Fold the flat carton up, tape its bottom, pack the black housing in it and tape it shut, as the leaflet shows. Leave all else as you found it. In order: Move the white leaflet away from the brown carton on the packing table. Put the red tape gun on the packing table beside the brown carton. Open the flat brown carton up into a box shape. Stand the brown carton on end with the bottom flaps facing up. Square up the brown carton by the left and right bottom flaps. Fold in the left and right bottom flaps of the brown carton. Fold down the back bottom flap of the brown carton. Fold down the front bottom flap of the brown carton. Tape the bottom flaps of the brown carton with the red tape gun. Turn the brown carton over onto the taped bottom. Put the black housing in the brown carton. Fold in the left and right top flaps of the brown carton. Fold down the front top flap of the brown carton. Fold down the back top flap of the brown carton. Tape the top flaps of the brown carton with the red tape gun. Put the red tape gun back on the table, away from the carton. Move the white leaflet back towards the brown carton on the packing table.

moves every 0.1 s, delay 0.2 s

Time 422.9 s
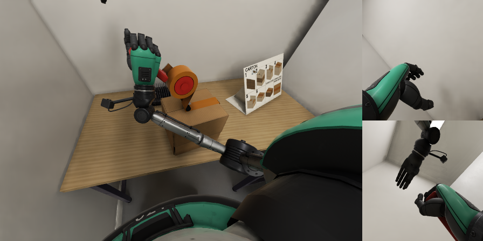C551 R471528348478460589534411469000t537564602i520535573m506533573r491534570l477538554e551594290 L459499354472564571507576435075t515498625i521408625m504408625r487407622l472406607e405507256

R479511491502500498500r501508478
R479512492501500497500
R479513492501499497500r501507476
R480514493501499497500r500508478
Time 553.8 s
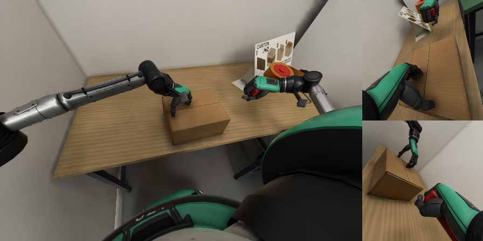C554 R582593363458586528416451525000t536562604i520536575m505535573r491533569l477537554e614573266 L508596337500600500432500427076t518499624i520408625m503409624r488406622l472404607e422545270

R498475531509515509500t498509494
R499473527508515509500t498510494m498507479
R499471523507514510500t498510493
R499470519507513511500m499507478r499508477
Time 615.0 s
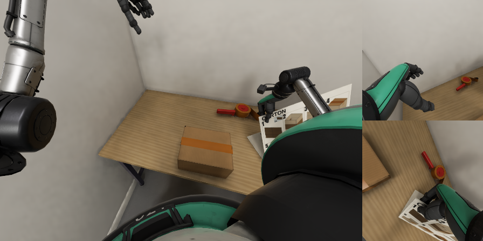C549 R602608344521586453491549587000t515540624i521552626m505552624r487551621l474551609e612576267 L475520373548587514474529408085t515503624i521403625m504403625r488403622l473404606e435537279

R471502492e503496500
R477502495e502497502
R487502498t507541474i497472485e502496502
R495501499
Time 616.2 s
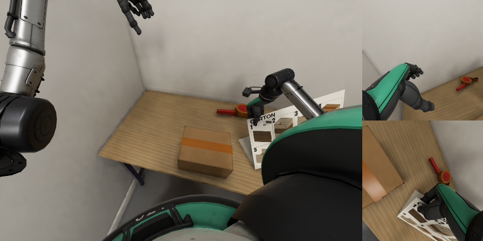C549 R592608341520586453490550586000t516541624i521552626m505552624r487551621l472550608e614573267 L475520373548587514474529408085t515503624i521403625m504403625r488403622l473404606e435537279

R520501504i497473484m499493497l502498500
R518501504
R515501503m500493497l503496499
R514501502
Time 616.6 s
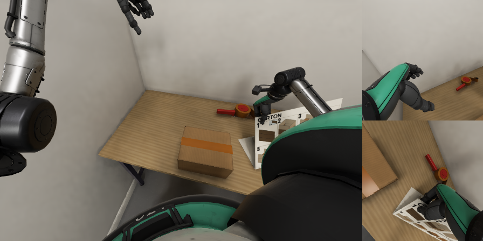C549 R601607343519586453490550586000t515540624i521551625m504553625r487553622l472552610e615572266 L475520373548586514474529408085t515503624i521403625m504403625r488403622l473404606e435537279

R512501502
R509501501i497474486l504495498
R505501500
hold
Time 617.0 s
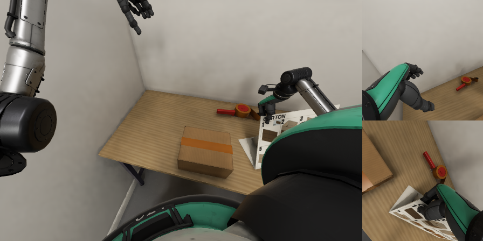C549 R606608344519586452490550586000t515540624i521551625m504553625r487553622l472553610e615572266 L475520373548587514474529408085t515503624i521403625m504403625r488403622l473404606e435537279

hold
hold
R500496500
R499493500
R494492499
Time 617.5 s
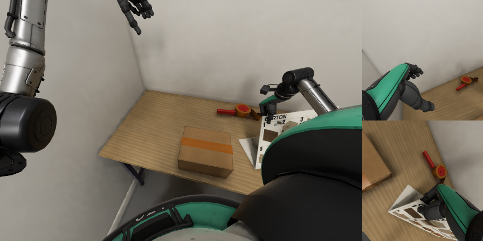C549 R607608344519586452490550586000t515540624i521551625m504553625r487553622l473553610e615572266 L475520373548587514474529408085t515503624i521403625m504403625r488403622l473404606e435537279

R488494498
R480495498500501499500t507541475i497474485l501496498
R474495497
R471497496500502499500
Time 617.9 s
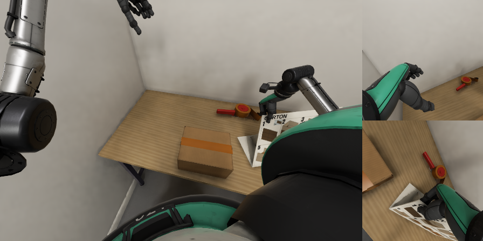C549 R603606343519586453490550586000t515540624i521551626m504553625r487553622l474552609e615572267 L475520373548587514474529408085t515503624i521403625m504403625r488403622l473404606e435537279

R472499495e503495502
R475501495e507488502
R480502496500501499500e506490502
R488505498
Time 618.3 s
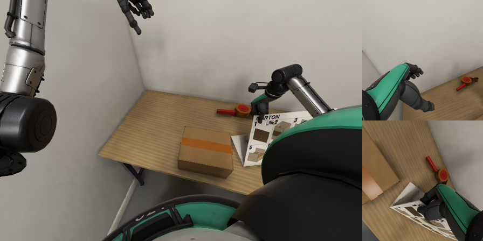C549 R592605341519586452492550586000t515540624i521551625m504553625r487552621l474551609e616570268 L475520373548587514474529408085t515503624i521403625m504403625r488403622l473404606e435537279

R495507499
R499505500m500494497l500497499
R500503499
hold
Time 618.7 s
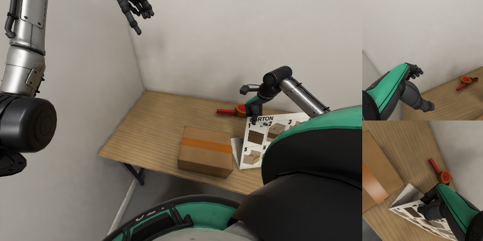C549 R588607341519586452492550586000t515540624i521551625m504552625r487552621l474551609e616569269 L475520373548587514474529408085t515503624i521403625m504403625r488403622l473404606e435537279

hold
R500499500
hold
hold
hold
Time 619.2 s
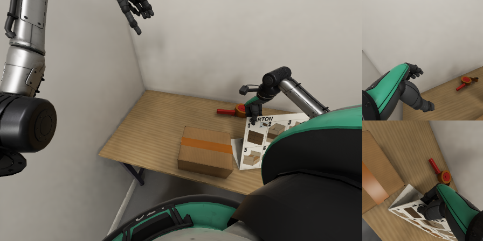C549 R587607341519586452492550586000t515540624i521551625m504553625r487552621l473551609e616569269 L475520373548587514474529408085t515503624i521403625m504403625r488403622l473404606e435537279

R500500499500500500500t504527488i498484492m500497498r501497499l500497499
Rt501505499i500497499m500499500r500499500l500499500
Rt500499500i499501500m500501500r500501500l500501500
Rt500499499i499502500m500502500r500502500l499502500
Rt500499499i499502500m500503500r500503500l500502500
Rt500499499i500502500m500503500r500503500l500502500
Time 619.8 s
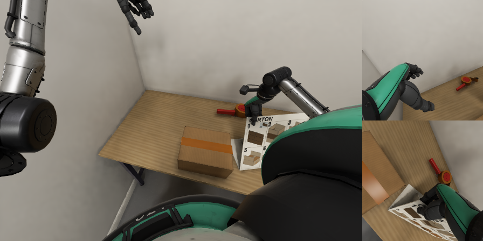C549 R587607341518586452492550586001t515537625i521552626m503553625r487553622l473552609e616569269 L475520373548587514474529408085t515503624i521403625m504403625r488403622l473404606e435537279

Rt500494500i500507500m500507500r500507500l500507500
Rt500490500i500512500m500511500r500511500l498515500
Rt500486500i500516500m500515500r500511500l499514500
Rt500488500i500514500m501513500r500513500l499514500
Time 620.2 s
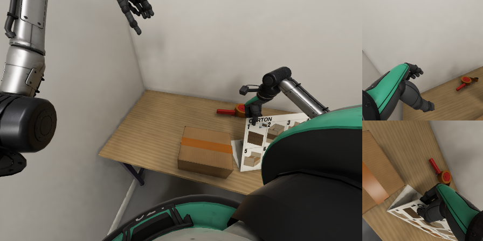C549 R587607341519586452492550586010t515533624i521558626m503560625r487559622l473558609e616569269 L475520373548587514474529408085t515503624i521403625m504403625r488403622l473404606e435537279

Rl500510500
hold
hold
hold
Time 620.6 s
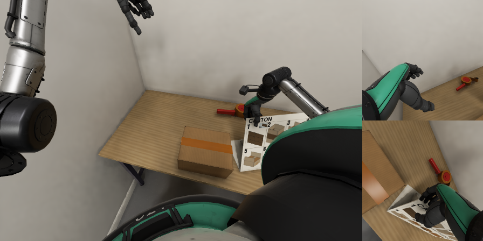C549 R587607341519586452492550586039t515520624i521574626m504574625r487574622l472576610e616569269 L475520373548587514474529408085t515503624i521403625m504403625r488403622l473404606e435537279

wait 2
R499487505
R497474510501500500500e505483515
R494468513504500501500e508477514
R492471511507500501500
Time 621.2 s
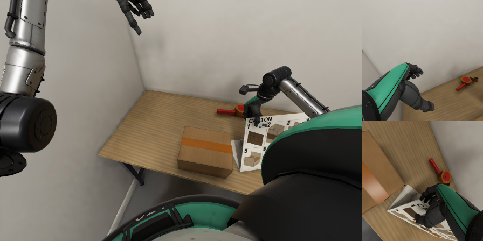C549 R587604342519586452492550586040t515519624i521574626m504575625r487575622l472577610e617567272 L475520373548587514474529408085t515503624i521403625m504403625r488403622l473404606e435537279

R492475506512499502500
R494477501517498503500
R495479498519497503500
R496479498519498503500
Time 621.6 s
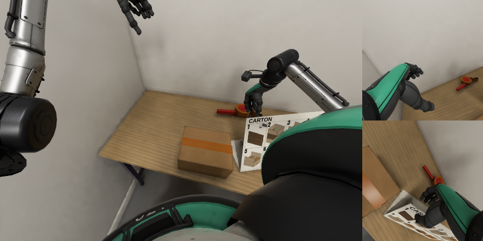C549 R584591347517593467490534593040t515519624i521574626m504575625r487575622l472577610e618566270 L475520373548587514474529408085t515503624i521403625m504403625r488403622l473404606e435537278

R495480498519498503500
R495482499518498503500
R497488499511498501500
hold
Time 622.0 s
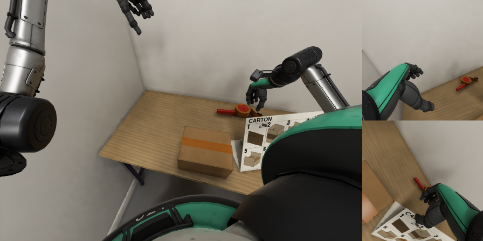C549 R582583347513599495486507599040t515519624i521574626m504575625r487575622l472577610e614575261 L475520373548586514474529408085t515503624i521403625m504403625r488403622l473404606e435537279

R500499500500500500500
hold
hold
hold
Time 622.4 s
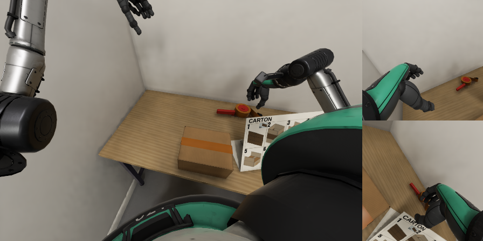C549 R581582347513599498485504599040t515519624i521574626m504575625r487575622l472577610e614575260 L475520373548587514474529408085t515503624i521403625m504403625r488403622l473404606e435537279

hold
R500500500
hold
hold
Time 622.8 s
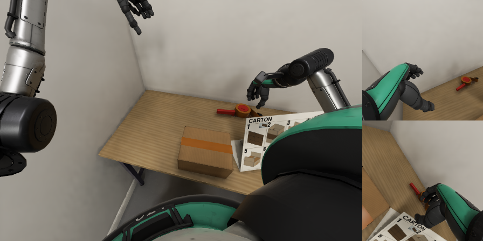C549 R581582347513599498485504599040t515519624i521574626m504575625r487575622l472577610e614575260 L475520373548587514474529408085t515503624i521403625m504403625r488403622l473404606e435537279

hold
hold
hold
hold
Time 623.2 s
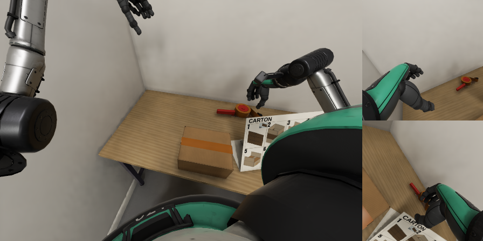C549 R581582347513599498485504599040t515519624i521574626m504575625r487575622l472577610e614575260 L475520373548587514474529408085t515503624i521403625m504403625r488403622l473404606e435537279

done
